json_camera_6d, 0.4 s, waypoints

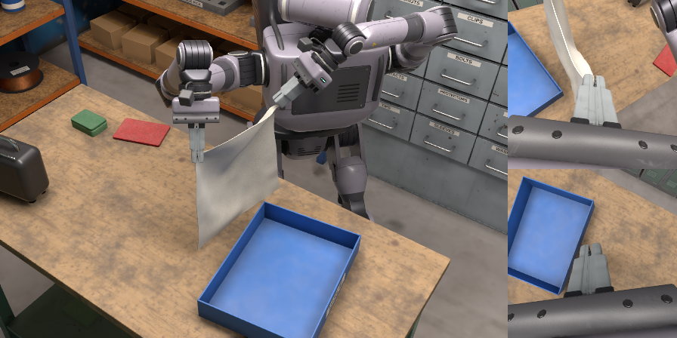R -118 -27 1259, 1 98 21, -100 2 -7, 2. L 63 -164 1417, -73 63 26, -31 -64 70, 2. Camera 1146, 1 -74 -67
{"right": {"position": [-0.118, -0.027, 1.259], "rotation": [0.071, 0.210, -0.975, -0.997, 0.024, -0.068], "gripper": 0.002}, "left": {"position": [0.063, -0.164, 1.417], "rotation": [-0.610, -0.433, -0.664, -0.309, -0.642, 0.702], "gripper": 0.002}}

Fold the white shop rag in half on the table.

{"right": {"position": [-0.112, -0.036, 1.245], "rotation": [0.070, 0.211, -0.975, -0.998, 0.021, -0.067], "gripper": 0.003}, "left": {"position": [0.068, -0.173, 1.403], "rotation": [-0.607, -0.433, -0.666, -0.314, -0.640, 0.702], "gripper": 0.000}}
